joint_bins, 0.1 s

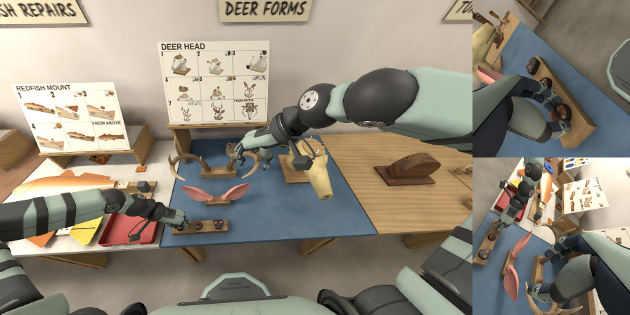R joints 146 42 69 121 43 -30 -56, 387 -61 373, 0 0 -100, 42 91 0, 44, tips 13 11 105, 20 68 106, 5 68 105, -9 34 55. L joints 108 61 38 117 25 -16 -128, 356 205 39, 0 0 -100, 0 100 0, 23, tips 12 -20 104, 21 -55 106, 5 -55 105, -8 -34 51. Torso joints 775. Base. Head -3 48. Camera 132 -4 687, 66 -4 -75, -5 -100 0

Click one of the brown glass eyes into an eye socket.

128 128 128 128 128 128 128 139 128 128 128 128 128 128 128 128 128 128 128 128 129 128 128 129 129 128 129 22 128 128 128 128 128 128 128 128 128 128 128 128 128 128 128 128 128 128
